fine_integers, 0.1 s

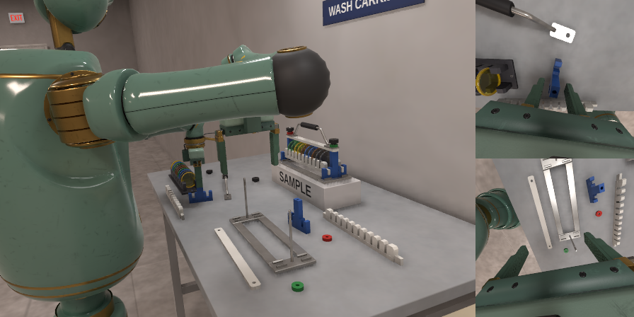R 378 -164 222, 0 0 -100, 99 -17 0, 110. L 416 254 71, 0 0 -100, -34 -94 0, 40. Base. Camera -13 -845 434, 46 86 -24, 87 -48 -8
37799,-16358,22232,-24033,-20227,-86,11000,41646,25357,7069,-30938,5460,78,3998,0,0,0

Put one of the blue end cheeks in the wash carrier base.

37802,-16367,22222,-24032,-20227,-84,11000,41599,25303,7016,-30936,5451,64,898,27,7,1
